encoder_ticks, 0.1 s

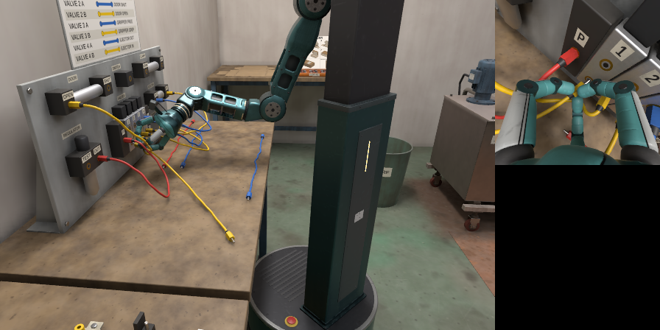R joints -52 14 91 61 -69 52, 318 508 903, 30 79 -54, 91 -41 -10, 10, tips 0 -14 138, 8 5 134, -14 8 138. Torso joints 675. Base. Camera -690 864 1290, 71 -56 -42, -62 -78 -2
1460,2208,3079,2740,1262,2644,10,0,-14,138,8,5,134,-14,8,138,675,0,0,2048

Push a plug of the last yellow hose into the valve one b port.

1460,2213,3071,2738,1264,2642,0,0,-10,135,8,5,134,-7,4,134,675,0,0,2048
